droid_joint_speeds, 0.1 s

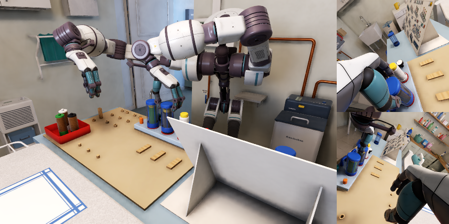R joints -28 118 78 77 126 -77 -47, 791 -435 232, 0 0 -100, 47 88 0, 55, tips 21 21 153, 30 96 155, 6 95 155. L joints 155 -2 -108 83 110 -112 161, 685 -136 163, 0 0 -100, -8 -100 0, 47, tips 21 -24 153, 31 -92 155, 6 -91 154. Torso joints 281. Base. Camera 1444 192 479, -85 -36 -38, -38 92 -2

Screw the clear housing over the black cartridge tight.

[0.01, 0.00, 0.00, 0.00, 0.00, 0.00, 0.01, 0.54, 0.000, 0.000, 0.000, 0.000, 0.000, 0.000, 0.000, 0.000, 0.000, 0.10, 0.14, 0.02, 0.38, -0.43, 0.29, -0.72, 0.73, 0.000, 0.000, 0.000, 0.000, 0.000, 0.000, 0.000, 0.000, 0.000, -0.002, 0.000, 0.000, 0.00]
